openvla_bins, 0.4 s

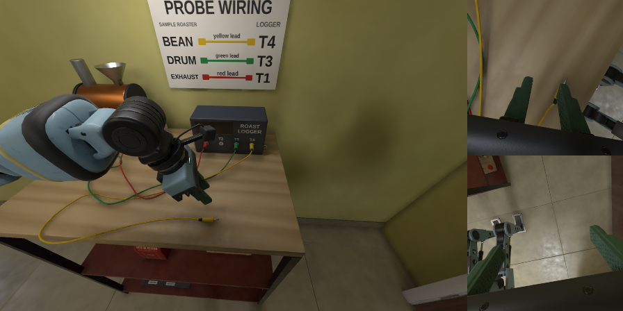R 448 137 146, 0 76 65, 100 5 -5, 110. L -70 89 378, 36 64 67, 25 63 -73, 33. Base. Head 4 41. Camera 389, 0 -76 -65

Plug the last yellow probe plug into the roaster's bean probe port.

128 128 128 128 128 128 255 116 155 120 129 159 154 75 128 128 128 128 128
